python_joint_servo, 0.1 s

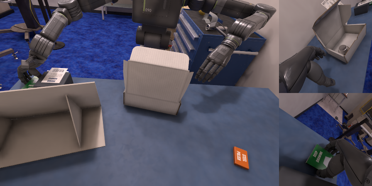R joints 72 41 -80 52 42 -82 99, 594 -484 14, 0 -1 -100, 16 -99 1, 69, tips 15 4 125, 21 89 126, 4 89 125, -13 88 122, -27 87 109. L joints 53 82 -55 118 86 -43 8, 431 292 143, 5 -19 -98, -88 46 -13, 83, tips 15 3 124, 21 -96 125, 4 -96 125, -13 -96 122, -28 -98 106. Torso joints 299. Base. Camera 1017 109 503, -72 -11 -69, -23 97 8
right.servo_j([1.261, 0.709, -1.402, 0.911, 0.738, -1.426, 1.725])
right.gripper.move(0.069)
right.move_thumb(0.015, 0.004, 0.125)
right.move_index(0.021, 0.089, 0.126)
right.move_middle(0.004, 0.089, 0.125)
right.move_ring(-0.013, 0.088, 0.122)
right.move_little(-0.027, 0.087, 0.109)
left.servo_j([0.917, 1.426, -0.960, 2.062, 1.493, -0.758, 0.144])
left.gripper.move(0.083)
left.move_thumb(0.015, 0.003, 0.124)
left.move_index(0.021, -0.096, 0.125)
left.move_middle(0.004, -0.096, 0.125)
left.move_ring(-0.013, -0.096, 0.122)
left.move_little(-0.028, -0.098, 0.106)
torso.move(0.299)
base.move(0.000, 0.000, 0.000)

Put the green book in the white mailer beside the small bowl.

right.servo_j([1.258, 0.707, -1.405, 0.908, 0.732, -1.425, 1.729])
right.gripper.move(0.054)
right.move_thumb(0.016, 0.022, 0.124)
right.move_index(0.021, 0.080, 0.126)
right.move_middle(0.004, 0.084, 0.125)
right.move_ring(-0.013, 0.085, 0.122)
right.move_little(-0.027, 0.086, 0.109)
left.gripper.move(0.084)
left.move_thumb(0.015, 0.002, 0.124)
